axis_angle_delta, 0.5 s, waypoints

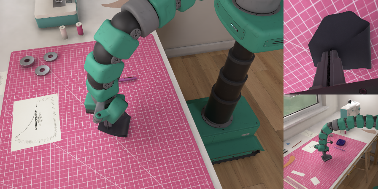R 682 341 871, 0 0 -100, -96 29 0, 2. Camera 682 810 1557, -15 -63 -77, -98 22 1

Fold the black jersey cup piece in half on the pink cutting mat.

position: 0.6 -0.2 0.0; gripper: 2.0
